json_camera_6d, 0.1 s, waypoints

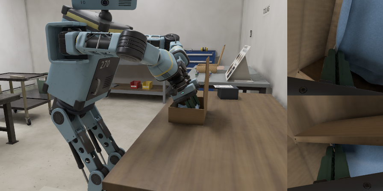R 235 75 1095, 49 87 5, -82 44 38, 2. L 284 41 1247, 49 87 4, -81 44 38, 2. Base. Camera 378, -1 -97 -23
{"right": {"position": [0.235, 0.075, 1.095], "rotation": [-0.308, 0.223, -0.925, -0.816, 0.437, 0.378], "gripper": 0.002}, "left": {"position": [0.284, 0.041, 1.247], "rotation": [-0.315, 0.221, -0.923, -0.814, 0.437, 0.383], "gripper": 0.002}, "base": [0.000, 0.000, 0.000]}

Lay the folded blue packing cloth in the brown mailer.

{"right": {"position": [0.235, 0.075, 1.095], "rotation": [-0.318, 0.224, -0.921, -0.812, 0.437, 0.386], "gripper": 0.003}, "left": {"position": [0.284, 0.040, 1.247], "rotation": [-0.315, 0.223, -0.923, -0.814, 0.437, 0.383], "gripper": 0.003}, "base": [0.000, 0.001, 0.000]}
